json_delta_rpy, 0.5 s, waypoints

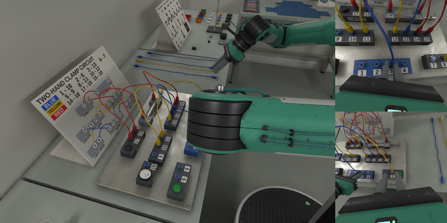R 520 -218 215, 58 13 -80, 21 -98 0, 22. L 542 -15 67, 59 -12 -80, -20 -98 0, 12. Base. Camera 459 628 684, 23 -73 -65, -95 -30 -1

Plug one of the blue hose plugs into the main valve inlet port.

{"right": {"position": {"x": 1.5, "y": -0.2, "z": -0.4}, "rotation": {"roll": 0.0, "pitch": 0.1, "yaw": 0.0}}, "left": {"position": {"x": 1.3, "y": 0.1, "z": 3.0}, "rotation": {"roll": 0.3, "pitch": 1.2, "yaw": 0.1}, "grip": 0.00}, "base": {"forward": 0.0, "left": 0.2, "turn_left": 0.0}}
